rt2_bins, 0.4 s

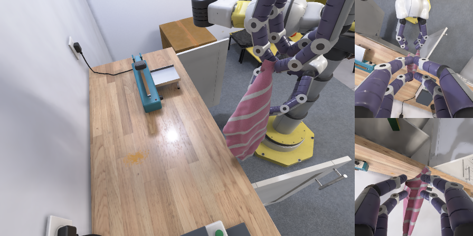R 698 -2 992, 85 0 -53, -11 98 -18, 40, tips 30 -33 234, 29 33 235, -29 33 234, -29 -33 235. L 772 18 1232, -7 0 -100, -5 100 1, 0, tips 29 7 235, 29 -11 235, -29 -13 235, -29 12 235. Camera 1152 144 1469, -34 -51 -79, -76 64 -8

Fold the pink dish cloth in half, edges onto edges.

0 134 125 128 128 128 128 204 128 128 128 128 128 128 128 128 128 128 128 128 128 128 128 128 128 128 255 128 128 128 128 128 128 128 128 128 128 128 128
